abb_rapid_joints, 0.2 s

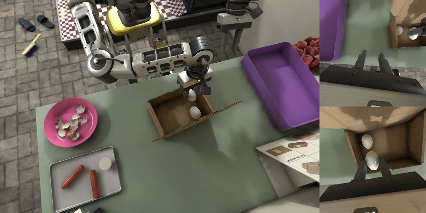R joints 83 6 -73 81 70 -101 69, 483 26 915, 17 0 -99, 3 -100 1, 34. L joints 55 63 -32 138 73 -99 47, 391 227 980, 51 -13 -85, -25 -97 0, 36. Torso joints 331. Base. Camera 674 -220 1498, -30 18 -94, 41 91 4
T_ROB_R: MoveAbsJ [82.6,6.2,-73.3,81.4,70.5,-101.5,69.0], vmax, fine, tool0;
T_ROB_R: g_MoveTo 34.3;
T_ROB_L: MoveAbsJ [55.2,62.8,-31.8,137.9,73.4,-98.5,46.7], vmax, fine, tool0;
T_ROB_L: g_MoveTo 36.0;
Set_torso [331.3];
Set_base [0.0,0.0,0.0];

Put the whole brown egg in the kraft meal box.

T_ROB_R: MoveAbsJ [79.5,5.3,-76.9,80.8,67.9,-97.0,70.6], vmax, fine, tool0;
T_ROB_R: g_MoveTo 33.1;
T_ROB_L: MoveAbsJ [55.4,62.7,-31.8,137.9,73.5,-98.6,46.7], vmax, fine, tool0;
Set_base [-0.1,0.0,0.0];
